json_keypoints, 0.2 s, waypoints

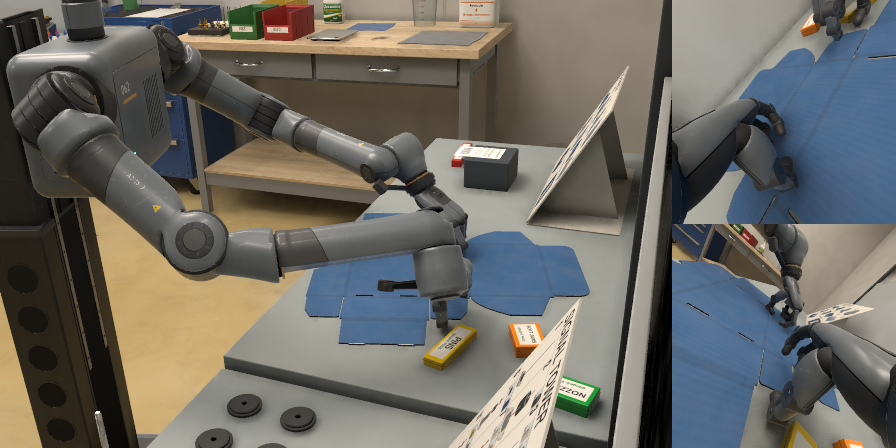R 660 -111 821, 7 34 -94, 17 92 34, 37, tips 17 10 114, 27 82 115, 6 44 75, -13 40 67. L 659 120 801, 0 0 -100, -86 51 -1, 19, tips 17 -22 107, 26 -70 108, 6 -44 75, -13 -40 66. Base. Camera 618 -1231 1477, -12 91 -41, 99 10 -5
{"right": {"points": [651.1, -151.7, 933.3, 654.7, -137.5, 810.9, 664.5, -85.3, 830.3], "thumb": [16.9, 9.9, 113.6], "index": [27.1, 82.3, 115.1], "middle": [5.6, 43.6, 75.0], "ring": [-13.1, 40.3, 67.1]}, "left": {"points": [658.8, 120.8, 921.2, 642.4, 130.1, 801.1, 676.0, 110.3, 801.3], "thumb": [17.4, -21.6, 107.0], "index": [26.1, -70.1, 108.3], "middle": [5.6, -44.2, 75.2], "ring": [-13.1, -40.2, 66.4]}, "base": [0.0, 0.0, 0.000]}

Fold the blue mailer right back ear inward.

{"right": {"points": [654.6, -150.9, 932.2, 657.8, -136.7, 809.8, 667.6, -84.6, 829.2], "thumb": [16.7, 10.1, 114.0], "index": [26.6, 82.5, 115.1], "middle": [5.6, 43.1, 74.7], "ring": [-13.1, 41.0, 67.0]}, "left": {"points": [659.2, 121.2, 911.1, 641.6, 131.1, 791.1, 675.9, 111.0, 791.0], "thumb": [16.4, -21.6, 109.0], "index": [26.1, -71.2, 109.8], "middle": [5.6, -44.2, 75.3], "ring": [-13.1, -40.1, 66.1]}, "base": [0.0, 0.0, 0.001]}
